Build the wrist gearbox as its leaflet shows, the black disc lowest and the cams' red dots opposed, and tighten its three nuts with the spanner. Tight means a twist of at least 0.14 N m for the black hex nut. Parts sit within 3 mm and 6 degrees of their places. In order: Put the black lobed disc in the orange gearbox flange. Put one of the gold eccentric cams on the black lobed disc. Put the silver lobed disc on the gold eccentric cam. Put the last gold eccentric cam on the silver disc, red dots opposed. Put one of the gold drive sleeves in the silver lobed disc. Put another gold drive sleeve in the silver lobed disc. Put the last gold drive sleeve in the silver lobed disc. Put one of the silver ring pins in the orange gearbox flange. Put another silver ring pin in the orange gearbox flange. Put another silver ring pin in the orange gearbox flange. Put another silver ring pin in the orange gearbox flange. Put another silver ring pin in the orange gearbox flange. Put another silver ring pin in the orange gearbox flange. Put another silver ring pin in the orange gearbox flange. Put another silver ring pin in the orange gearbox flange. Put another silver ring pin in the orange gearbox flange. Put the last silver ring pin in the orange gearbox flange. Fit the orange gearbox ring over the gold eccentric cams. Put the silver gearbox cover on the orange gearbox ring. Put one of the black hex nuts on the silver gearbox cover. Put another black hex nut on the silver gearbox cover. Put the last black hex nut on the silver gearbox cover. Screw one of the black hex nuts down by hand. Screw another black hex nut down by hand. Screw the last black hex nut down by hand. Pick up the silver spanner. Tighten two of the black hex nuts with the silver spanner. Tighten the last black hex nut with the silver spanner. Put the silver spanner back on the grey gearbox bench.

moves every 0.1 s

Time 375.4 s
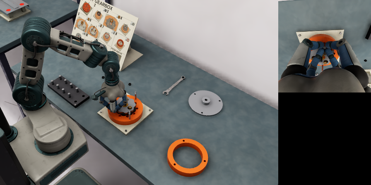C547 R474757473500600500501500600013t500484657i517500657m500516657r485500657e413653466

R501489500
R499480501t500495500i504500500m500504500r495500500
R494474504t500495501i504500501m500504500
R487475510i504500501
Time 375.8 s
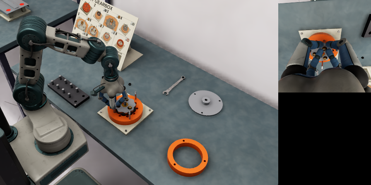C547 R473749474500600500501500600020t500480657i519500657m500519657r481500657e409652465

R477484519
R467494527500499501500t500499500
R460502533500498501500
R456507535
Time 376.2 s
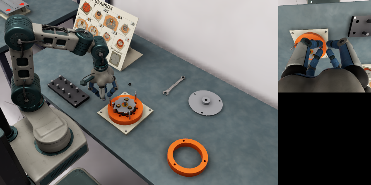C547 R460746484500600500499500600023t500479657i521500657m500521657r479500657e398650464

R455512536500499500500
R455514536500498500500
R456515536
R458514534
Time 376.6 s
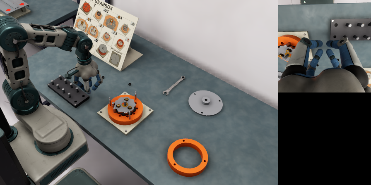C547 R441751500501600499497501600024t500479657i521500657m500521657r479500657e391650462

R461513531501498501500
R467511526
R477508519
R486504511
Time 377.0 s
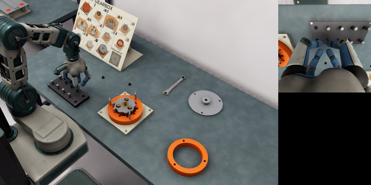C547 R427756511500600499496501600024t500479657i521500657m500521657r479500657e390650465

R494501505
hold
hold
R501500500
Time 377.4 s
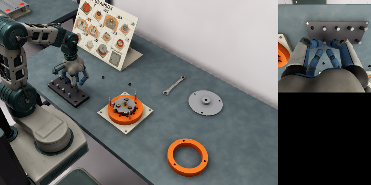C547 R426756512500600500496500600024t500479657i521500657m500521657r479500657e390651465

hold
hold
R499505499
R498511497
R499514497
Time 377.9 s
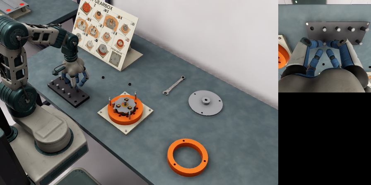C547 R426758512500600500496500600024t500479657i521500657m500521657r479500657e390651465

R500513498
R500512500
R499511500t500505500i495500500m500496500r504500500
R500507500
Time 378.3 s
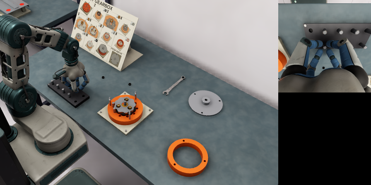C547 R425764512500600500496500600022t500479657i520500657m500520657r480500657e392652468

Ri495500500m500496500e499502500
Rt500505500i495500500m500496500r504500500
Rt500505500i495500500m500496500r504500500
Rt500505500i495500500m500496500r504500500
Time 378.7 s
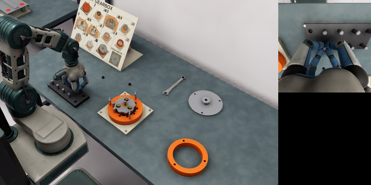C547 R425764511500600500496500600011t500486657i514500658m500516657r484500657e392652468

Ri497500500m500495500r504500500
Rt500502498i496500497m500496498r503500498
Rt500505497i491500495m500492496r508500496
Rt500508495i487500492m500488492r512500493
